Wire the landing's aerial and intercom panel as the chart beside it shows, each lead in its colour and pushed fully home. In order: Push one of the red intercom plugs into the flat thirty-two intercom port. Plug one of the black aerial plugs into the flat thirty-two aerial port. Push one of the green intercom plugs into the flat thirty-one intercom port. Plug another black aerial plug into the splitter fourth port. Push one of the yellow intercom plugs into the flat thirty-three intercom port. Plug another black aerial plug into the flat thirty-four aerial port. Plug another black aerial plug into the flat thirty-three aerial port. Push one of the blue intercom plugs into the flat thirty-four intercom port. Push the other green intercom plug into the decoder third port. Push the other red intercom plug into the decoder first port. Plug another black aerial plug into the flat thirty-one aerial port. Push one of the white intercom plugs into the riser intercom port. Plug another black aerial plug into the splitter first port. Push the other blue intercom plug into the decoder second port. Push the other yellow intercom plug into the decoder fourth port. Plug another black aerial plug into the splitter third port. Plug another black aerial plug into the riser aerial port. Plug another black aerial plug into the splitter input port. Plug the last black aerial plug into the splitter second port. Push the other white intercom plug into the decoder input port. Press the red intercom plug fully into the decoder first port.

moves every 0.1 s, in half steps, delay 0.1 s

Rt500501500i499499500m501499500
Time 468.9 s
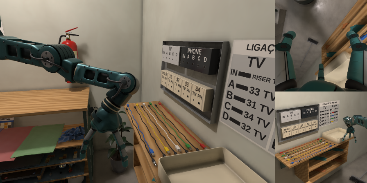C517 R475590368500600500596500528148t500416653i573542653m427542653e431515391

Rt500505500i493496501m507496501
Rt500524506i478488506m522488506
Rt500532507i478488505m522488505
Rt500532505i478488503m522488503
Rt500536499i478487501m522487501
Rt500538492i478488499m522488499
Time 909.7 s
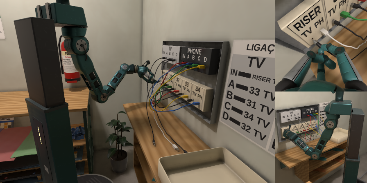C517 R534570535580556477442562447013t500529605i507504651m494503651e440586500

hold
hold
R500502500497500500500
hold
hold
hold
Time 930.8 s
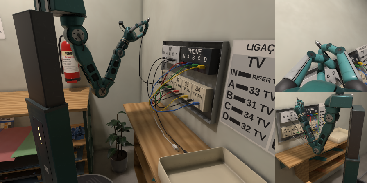C517 R512474513578444473519563424015t500529605i507504651m491505651e443574496

R518502581496486535500
R526516585500488547500
R533532570501492552500
R533550550504496552500
R532560536507500552500
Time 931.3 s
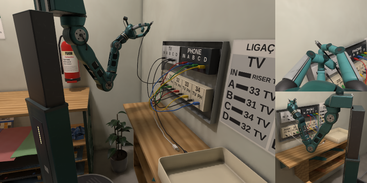C517 R519479531595475481503566425015t500529605i507504650m491505651e448566512

R529566526508504554500
R527570520510508553500
R526576515511510552500
R526580511511512552500
R525580506511516552500
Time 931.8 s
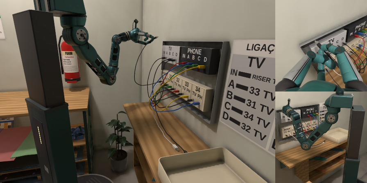C517 R526499537594522475467566433015t500529605i507504650m491505651e452559521

R524578502513518550500
R522572499512518546500
R520568500511518542500
R517556500508516534500
R514542499506514525500
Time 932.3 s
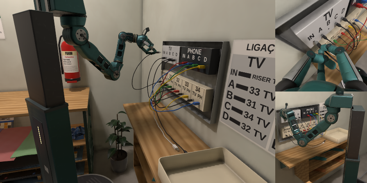C517 R532520537572561466432551448014t500529605i506504650m492505650e459552525

R507522500504508515500
R502508499502502506500
R500500500
hold
hold
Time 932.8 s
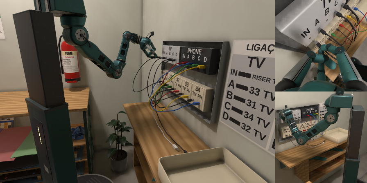C517 R533525537564568464425546452014t500529605i506504650m492504650e461551525

hold
hold
R503500500500498497500
R506500501501496494500
R508502501502494493500
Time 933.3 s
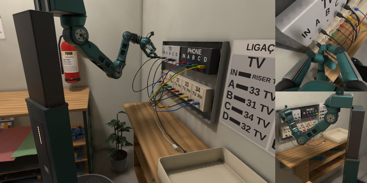C517 R533525537566567465427547451014t500529605i506504650m492504650e460552524

R508502501502492493500
R507502502
R507500502
R510500503
R511498504
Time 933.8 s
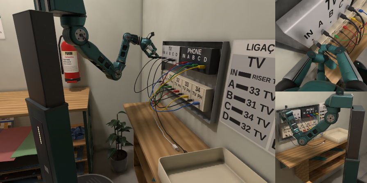C517 R536525537569565468430550449014t500529605i506504650m493504650e460553522

R510500503
R508500501
R508500501
hold
R507502502
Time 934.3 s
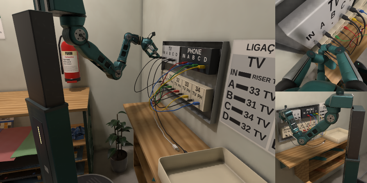C517 R537525538569565468430550449014t500529605i506504650m492504650e461552523

hold
R506500501
hold
R506502501
R511502502
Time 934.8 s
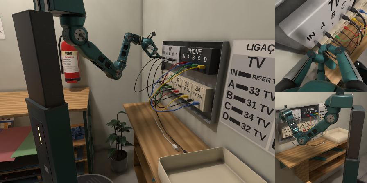C517 R537525538569565468430550449014t500529605i506504650m492504650e461552523

R516502501
R520502503
R522504503t500500501
R525504504t500500502
R522502503
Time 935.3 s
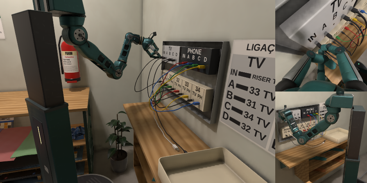C517 R539525538569565468429550449014t500530606i507504650m492505650e462551523

R522502503
hold
Rt500500498
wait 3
R516504501
R509504498
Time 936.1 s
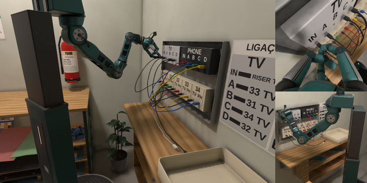C517 R539524538569565468429550449015t500529605i507504650m492505650e463551523

R503504498
R498502497
R498502497
hold
hold
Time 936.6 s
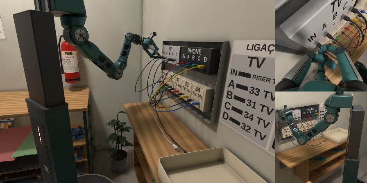C517 R539525538569565469430550449014t500529605i507504650m492505650e462552522

hold
R499500498i509505499m491505499
hold
Rm491505499
Rt500500501i510505501m491505501
Rt500500502i504503503m496502503
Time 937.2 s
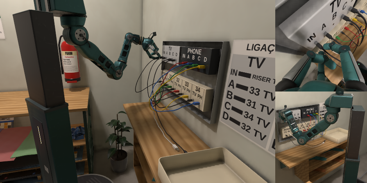C517 R538525538569565468430550449028t500529605i515509649m483510649e462552522

Rm499501503
Ri499500502m502499502
Rm502499501
hold
R500500500
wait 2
R496500501503492490500
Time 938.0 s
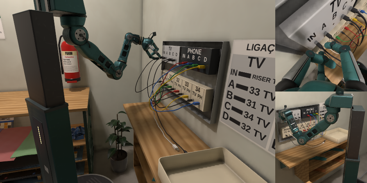C517 R538525538569565469430550449030t500529607i517510652m483510652e462552522

R488498501506482481500
R480494500508474471500
R473490498511468464500
R465490494514464462500
R462490489518464461500
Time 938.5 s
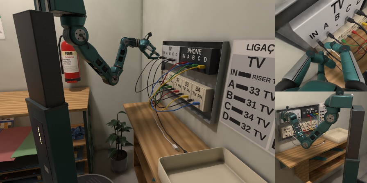C517 R534523539587549489455567441030t500530607i517510652m483510652e451566510

R460490480524466462500
R461490472532466466500
R466492461541470474500
R470496450548474484500
R480506443552478496500
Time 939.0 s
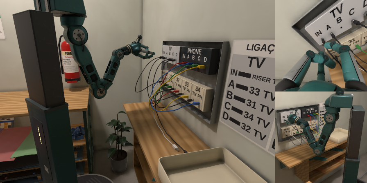C517 R524520533595519525493590456030t500530607i517510652m483510652e433577487

R488516437552482506500
R495528436552486516500
R499538436551486524500
R501550432546488531500
R499562426540492537500
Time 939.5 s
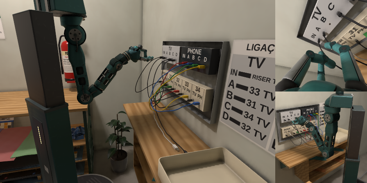C517 R522526517588513547485599501030t500529607i517510652m483510652e419579478

R494576422530496540500
R490588423517500542500
R485594424503506540500
R481596424493512540500
R478590421483516538500
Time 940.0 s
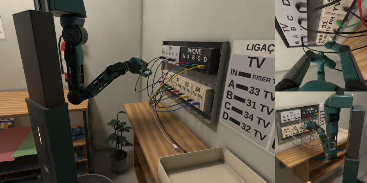C517 R519548496580534550452586518030t500530607i517510652m483510652e408579479

R480582417475520534500
R484572412467526530500
R490566407462530526500
R495564406460532523500
R496568405459534518500
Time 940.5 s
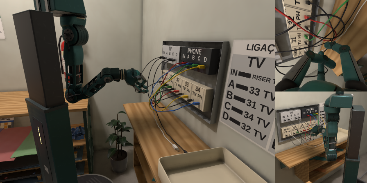C517 R514569473574564520433573511030t500530607i517510652m483510652e406578482

R499572406460532513500
R505578406459530506500
R514582412459528498500
R523586418461526494500
R532588423463524490500
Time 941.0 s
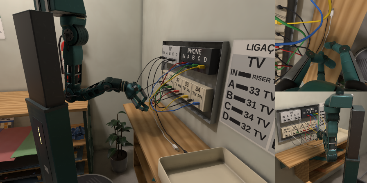C517 R515589447569569476430572504030t500529607i517510652m483510652e403578483

R537584430470520487500
R533560450483514488500
R522534466493510490500
R515520476500508493500
R513518478502508493500
